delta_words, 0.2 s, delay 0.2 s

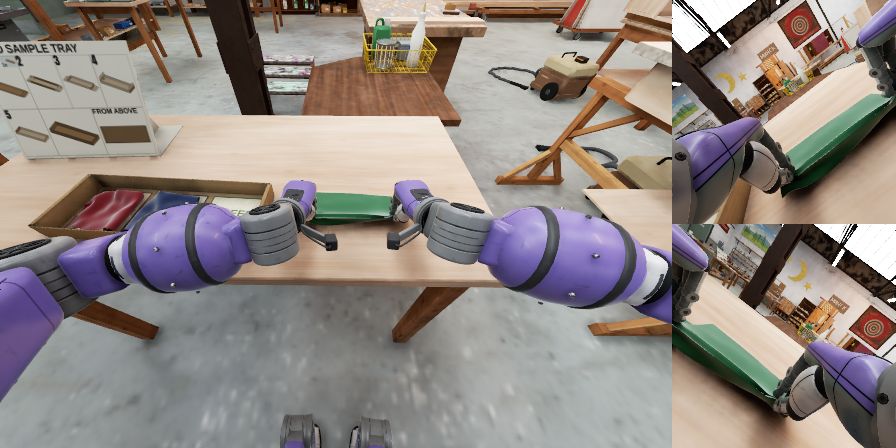R 140 394 346, -2 94 35, -8 -35 93, 0, tips 14 35 125, 22 49 125, 3 49 126, -13 47 121. L -61 395 346, 2 93 36, -9 36 -93, 0, tips 15 -42 123, 22 -50 125, 2 -47 125, -13 -47 122. Base. Camera 1274, 0 78 62, 100 0 0

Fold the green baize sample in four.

R down 9 near 27 tipaway 2t505536483i497480490m502489494r500500500 L down 10 near 27 tipaway 1t504472485i497519491m503509495r500500500 B500500500
